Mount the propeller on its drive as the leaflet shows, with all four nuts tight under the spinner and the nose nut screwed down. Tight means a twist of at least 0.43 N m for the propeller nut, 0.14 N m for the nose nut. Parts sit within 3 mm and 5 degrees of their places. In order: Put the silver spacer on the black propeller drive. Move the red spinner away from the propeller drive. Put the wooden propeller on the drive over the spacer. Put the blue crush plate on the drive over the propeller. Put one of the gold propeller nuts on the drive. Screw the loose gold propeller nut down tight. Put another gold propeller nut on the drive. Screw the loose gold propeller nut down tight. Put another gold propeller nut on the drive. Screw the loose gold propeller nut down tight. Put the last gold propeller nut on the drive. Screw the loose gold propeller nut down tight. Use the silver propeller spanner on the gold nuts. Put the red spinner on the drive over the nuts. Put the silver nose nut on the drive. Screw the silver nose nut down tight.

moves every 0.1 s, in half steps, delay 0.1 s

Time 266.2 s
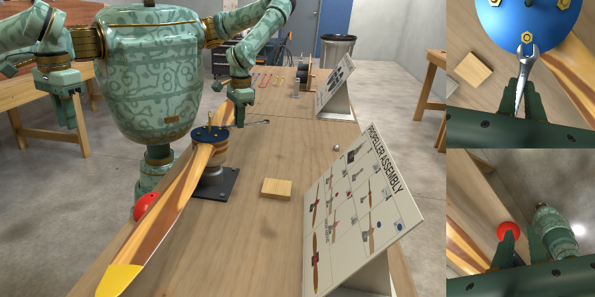C526 R412570418500600500417500555021e346533443 L514598488500600500466500594013e550508540

L499500497500502500500
L498500495500504500500
L493500492
L489500491
L488498493
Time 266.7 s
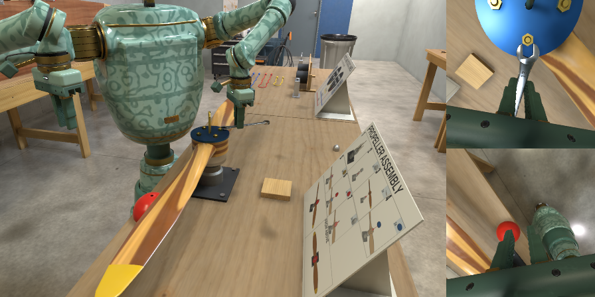C526 R412570418500600500417500555021e346533443 L513599487500600500468500595013e549508539

L490498494
L493498496
L495500497500502500500
L499500493500514500500
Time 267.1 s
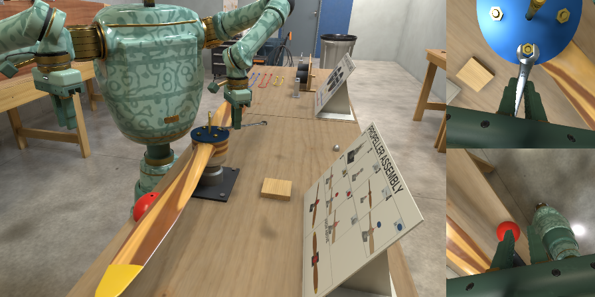C526 R412570418500600500417500555021e346533443 L511599485500600500468500595013e548509537

L502498488500528500500
L504498484500536500500
L503496483497538501500
L502498480497540501500
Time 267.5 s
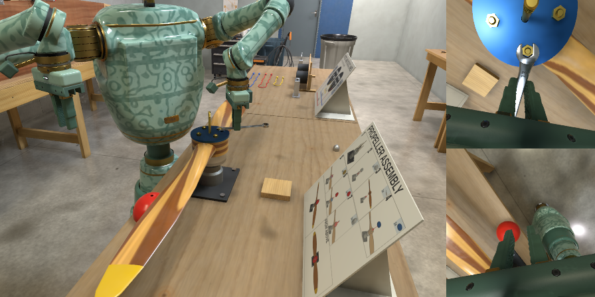C526 R412570418500600500417500555021e346533443 L511599483500600501483499599013e547509535

L501498482498538499500
L501498487498526499500
L499498493498510499500
L499498502498494499500
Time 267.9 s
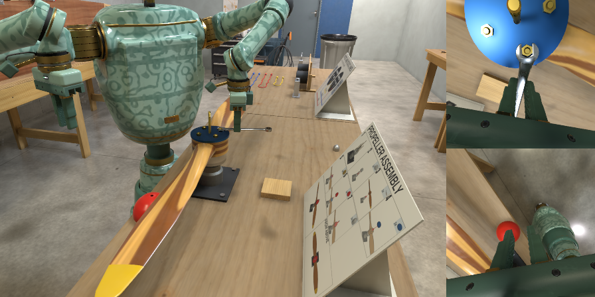C526 R412570418500600500417500555021e346533443 L512599481500600501505499600013e546510534

L501498507497482501500
L502498508499484502500
L506496506500492500500
L511496504
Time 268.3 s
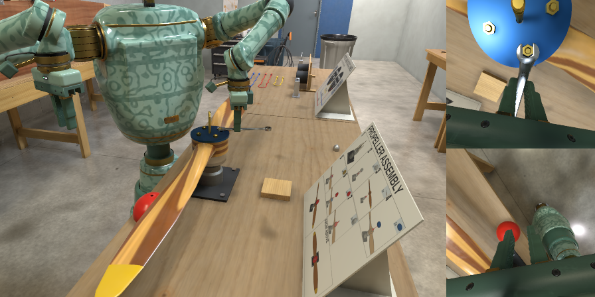C526 R412570418500600500417500555021e346533443 L512599481499600500497500600013e547510535

L513498505
L515498506
L515496506
L510496503
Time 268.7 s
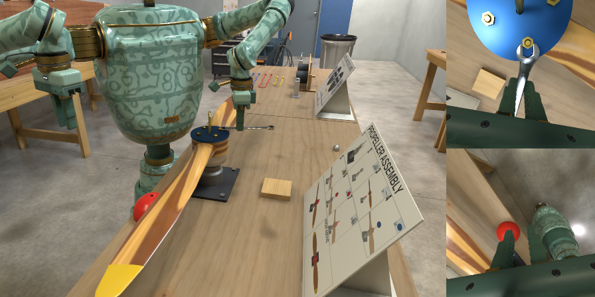C526 R412570418500600500417500555021e346533443 L514598482500600500497500600013e548509537

hold
hold
hold
L499492502
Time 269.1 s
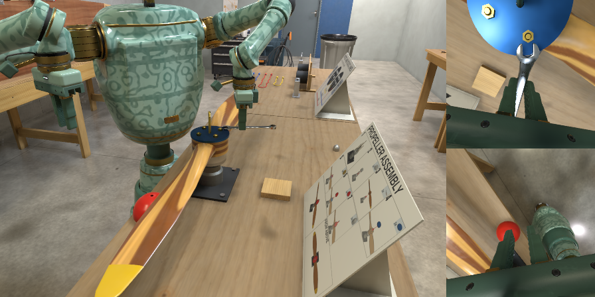C526 R412570418500600500417500555021e346533443 L516598483500600500496500600013e549509537

L499486497501502503500
L499480481500508504500
L499480461500518504500
L493488439501528503500
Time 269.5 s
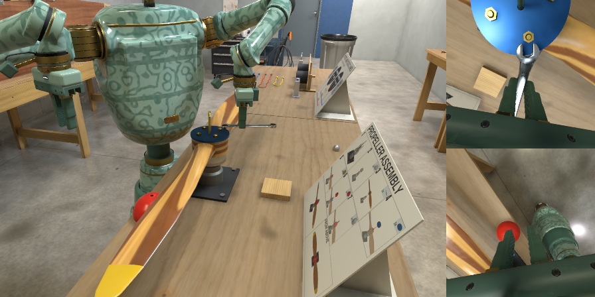C526 R412570418500600500417500555021e346533443 L516596481498600500499500600013e549509538

L486498428499534502500
L483508437498530499500
L483516456498522499500
L490518476
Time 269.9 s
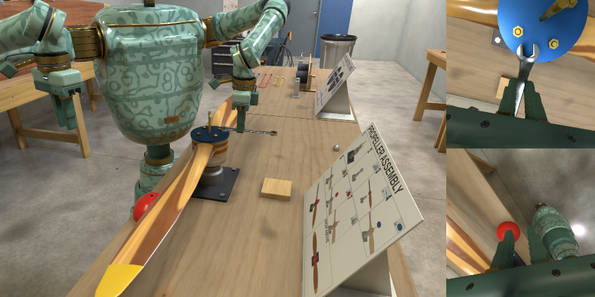C526 R412570418500600500417500555021e346533443 L513595468497600501520500598013e543512528

L496514491
hold
L499502502500502500500
hold
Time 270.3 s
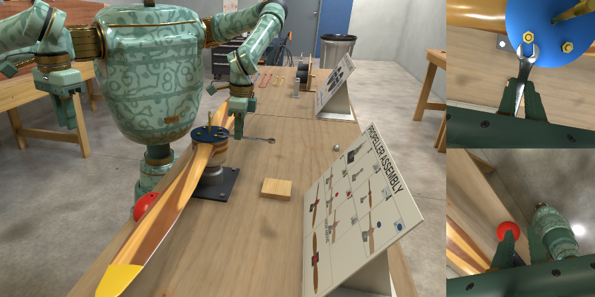C526 R412570418500600500417500555021e346533443 L512598465497600501524500597013e541514525

L499498502500500500500
hold
L499500502
L495504502501500503500
L489504503
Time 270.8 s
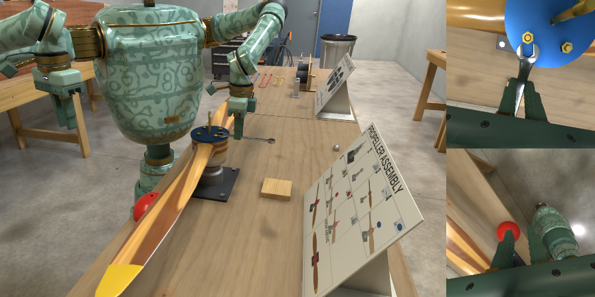C526 R412570418500600500417500555021e346533443 L512598465497600501525500597013e541514525

L486500501
L486498501
L486498501
L490498501
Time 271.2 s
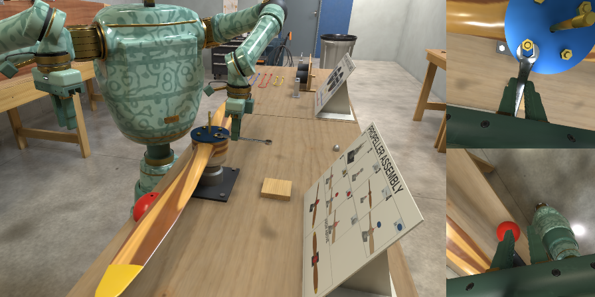C526 R412570418500600500417500555021e346533443 L509599465496600501525500597013e540515524

L493498501500502500500
L496498495500514500500
L495498488500528500500
L496500486500536500500
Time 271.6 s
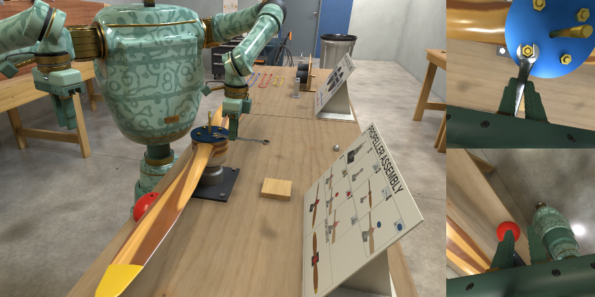C526 R412570418500600500417500555021e346533443 L508599464496600501529500596013e539515523

L494500485500538500500
L493500484500538500500
L492500486499536502500
L493500492497526501500
